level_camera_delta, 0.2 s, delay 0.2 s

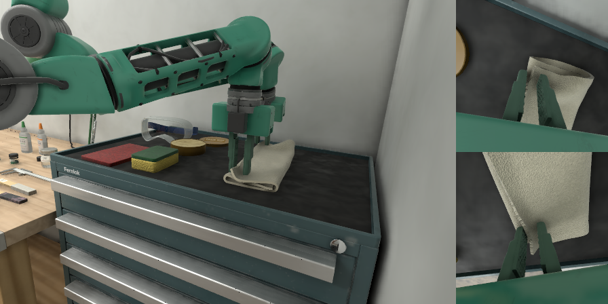R 34 194 533, 0 100 0, 94 0 -34, 18. L 110 191 784, 11 95 31, 94 0 -34, 18. Base. Camera 1170, 1 27 96, 100 -5 0

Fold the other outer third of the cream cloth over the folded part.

R477487508500500500540 L477487507500500500540 B500500500
